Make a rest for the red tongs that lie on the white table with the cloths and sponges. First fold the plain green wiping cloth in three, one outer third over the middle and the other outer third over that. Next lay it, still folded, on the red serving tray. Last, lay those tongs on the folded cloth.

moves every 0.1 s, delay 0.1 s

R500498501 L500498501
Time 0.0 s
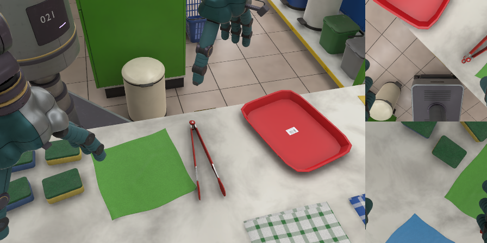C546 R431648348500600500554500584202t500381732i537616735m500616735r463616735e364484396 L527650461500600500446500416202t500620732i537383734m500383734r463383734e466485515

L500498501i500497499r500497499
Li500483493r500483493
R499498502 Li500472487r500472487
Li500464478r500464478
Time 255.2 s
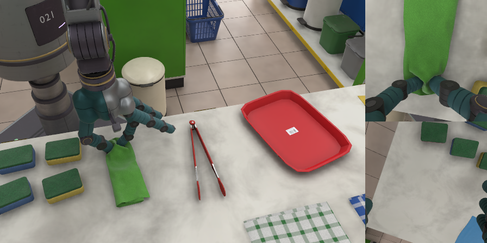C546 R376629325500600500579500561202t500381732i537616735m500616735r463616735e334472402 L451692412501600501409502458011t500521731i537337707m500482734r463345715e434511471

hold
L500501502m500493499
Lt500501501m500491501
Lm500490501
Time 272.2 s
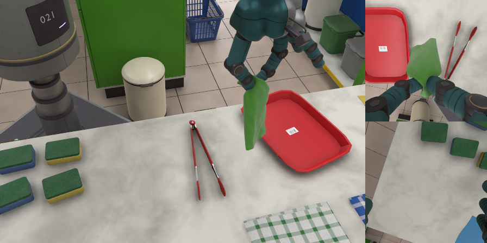C546 R376629325500600500579500561202t500381732i537616735m500616735r463616735e334471402 L545633412499600500410499455000t500514733i537336706m500486735r463337706e471521494

L541499511496499495500
L544498513495499493500
L544498513494499492500
L544500513494499492500
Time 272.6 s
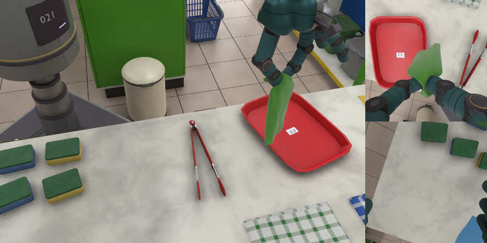C546 R376629325500600500579500561202t500381732i537616735m500616735r463616735e334471402 L563633416504600496411502454000t500514733i537336706m500486735r463336706e477533496

L543500512494499491500
L539503511494499492500
L534505510495500492500
L528507509496500493500
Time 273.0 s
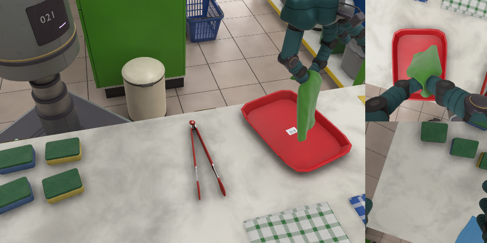C546 R376629325500600500579500561202t500381732i537616735m500616735r463616735e334472402 L580634420513599489412506453000t500514733i537336706m500486735r463336706e481536501

L521506506497500494500
L514503505497499496500
hold
hold
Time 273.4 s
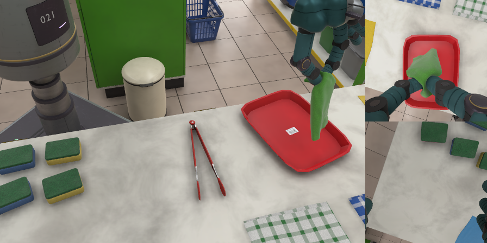C546 R376629325500600500579500561202t500381732i537616735m500616735r463616735e334472402 L588637422518597486412509453000t500514732i537336706m500486735r463337706e484539503

hold
L498498502500500499500
hold
hold
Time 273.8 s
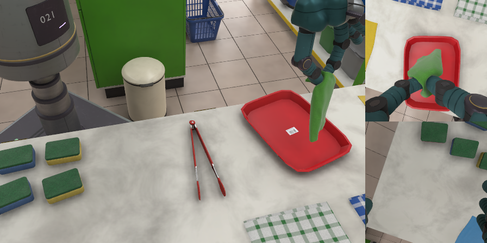C546 R376629325500600500579500561202t500381732i537616735m500616735r463616735e334472402 L588637422519597485412510453000t500514732i537336706m500486735r463337706e484537504

L497499503
L496499503
hold
L497498503
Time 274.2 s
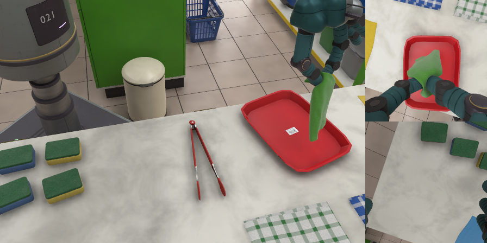C546 R376629325500600500579500561202t500381732i537616735m500616735r463616735e334472402 L588637422519597485412510453000t500514732i537336706m500486735r463337706e484536504

hold
hold
hold
hold
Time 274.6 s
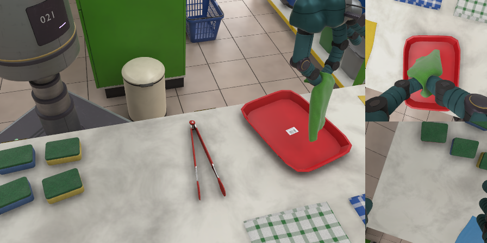C546 R376629325500600500579500561202t500381732i537616735m500616735r463616735e334472402 L588637422519597485412510453000t500514732i537336706m500486735r463337706e484535504

hold
hold
hold
hold
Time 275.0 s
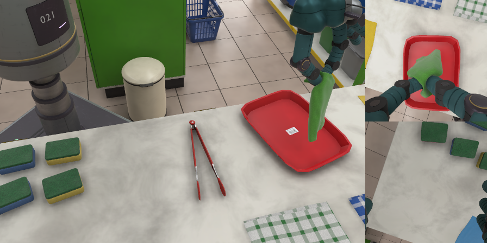C546 R376629325500600500579500561202t500381732i537616735m500616735r463616735e334472402 L588637422519597485412510453000t500514732i537336706m500486735r463337706e484535504

hold
hold
hold
hold
hold
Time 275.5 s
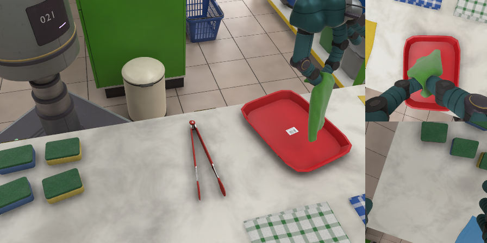C546 R376629325500600500579500561202t500381732i537616735m500616735r463616735e334472402 L588637422519597485412510453000t500514732i537336706m500486735r463337706e484535504

hold
hold
hold
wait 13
L499507500499500499500
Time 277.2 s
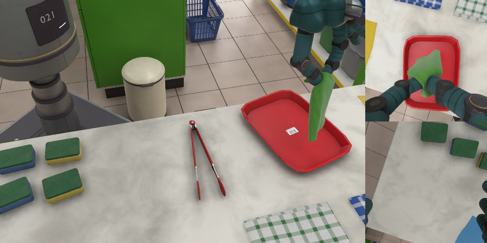C546 R376629325500600500579500561202t500381732i537616735m500616735r463616735e334472402 L588637422519597485412510453000t500514732i537336706m500486735r463337706e484535504

L501517497499500498500
L501525495498500498500
L501527494498500497500
L500526497
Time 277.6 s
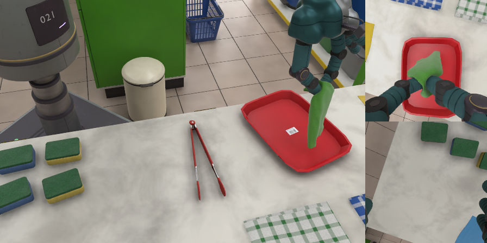C546 R376629325500600500579500561202t500381732i537616735m500616735r463616735e334472402 L588645420521597484413511453000t500514732i537336706m500486735r463336706e484539503

R499497502 L498526501
L496524508500500500500
L493521514501500502500
L490519519502500504500
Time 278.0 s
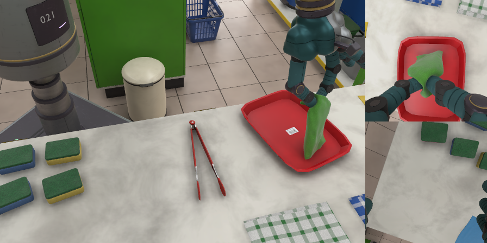C546 R376629325500600500579500561202t500381732i537616735m500616735r463616735e334471402 L588655420521596484413512453000t500514732i537336706m500486735r463336706e484544503

L490517521503500505500
L489516522504500505500
L489516522504500505500
L488516522504500505500
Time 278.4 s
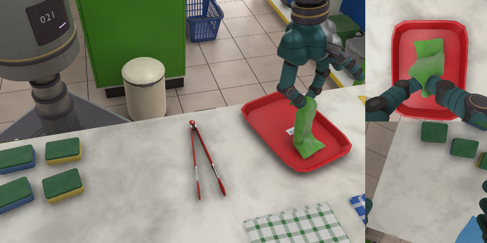C546 R376629325500600500579500561202t500381732i537616735m500616735r463616735e333471402 L584663428515598488412508453000t500514732i537336706m500486735r463336706e486546504

L489517522504500505500
L490517521504500504500
L490518521504500504500
L489518520503500504500
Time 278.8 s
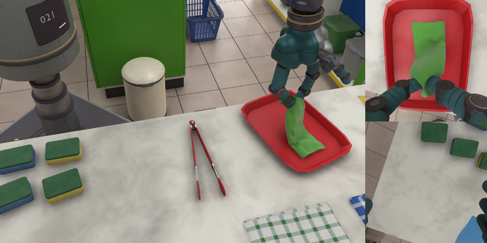C546 R376629325500600500579500561202t500381732i537616735m500616735r463616735e334472402 L580671435509599494412505454000t500514732i537336706m500486735r463336706e487549506

L489519519503500504500
L490520518503500503500
L491521517503500503500
L492522516503500502500
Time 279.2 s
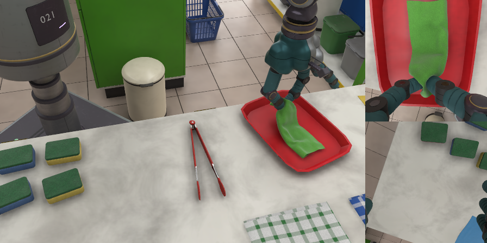C546 R376629325500600500579500561202t500381732i537616735m500616735r463616735e334472402 L576681443504600498411503454000t500514732i537336706m500486735r463336706e488555507

L493522513
L494518509502500501500
L496512506501500500500
L496510505
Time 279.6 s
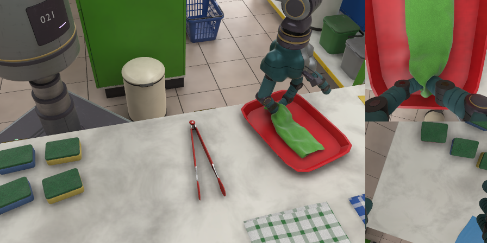C546 R376629325500600500579500561202t500381732i537616735m500616735r463616735e334472402 L575688446502600501411502454000t500514732i537336706m500486735r463336706e488560508

L497508505
L498504504
L499500502
hold
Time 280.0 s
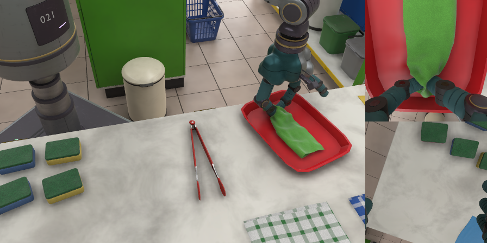C546 R376629325500600500579500561202t500381732i537616735m500616735r463616735e334472402 L574691447503600501411503454000t500514732i537336706m500486735r463336706e488562508

hold
hold
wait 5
L498500503
L498501503
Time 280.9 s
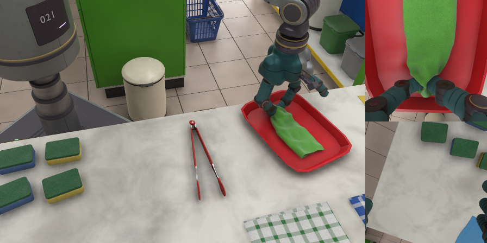C546 R376629325500600500579500561202t500381732i537616735m500616735r463616735e334472402 L574691447502600501411503454000t500514732i537336706m500486735r463336706e488562507

L498502503
L498503503
hold
hold
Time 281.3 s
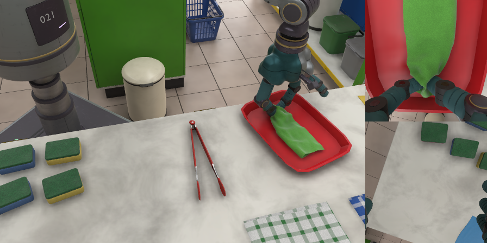C546 R376629325500600500579500561202t500381732i537616735m500616735r463616735e334472402 L574691447502600501411502454000t500514732i537336706m500486735r463336706e488562508

Lt500505499m500498499r500499500
Lt500513499m500491499
Lt500520499m500483499
Lt500523500m500480500r500501501
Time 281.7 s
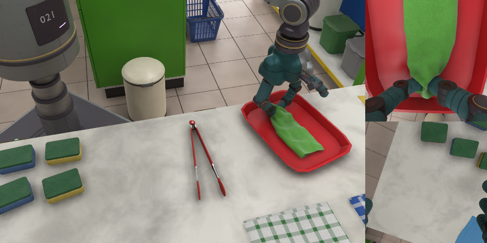C546 R376629325500600500579500561202t500381732i537616735m500616735r463616735e334472402 L575692447502600501411502454008t500519730i537336706m500482733r463335706e488563508

Lt500521501m500483500
Lt500516501
Lt500501501i500502502m500504499r500502502
Lt500486498i500505504m500522495r500508506
